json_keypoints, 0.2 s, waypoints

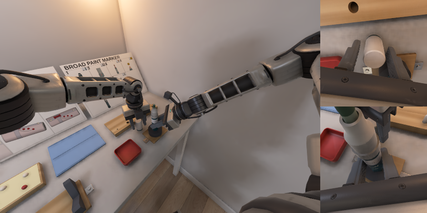R 447 -121 68, 39 68 -62, 87 -49 1, 27. L 493 -55 36, 0 0 -100, 15 -99 0, 48. Base. Head -20 38. Camera 121 -30 429, 74 -27 -62, -34 -94 0
{"right": {"points": [400.5, -203.0, 142.2, 426.6, -109.5, 67.8, 467.6, -132.6, 68.1]}, "left": {"points": [493.1, -54.9, 156.5, 498.4, -88.5, 36.5, 488.1, -21.5, 36.4]}, "base": [0.0, 0.0, 0.000], "head": [-0.350, 0.662]}

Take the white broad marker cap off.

{"right": {"points": [399.8, -202.3, 141.2, 437.2, -114.9, 67.3, 454.7, -124.8, 67.3]}, "left": {"points": [493.3, -53.9, 154.5, 499.0, -89.2, 34.5, 488.2, -18.9, 34.4]}}
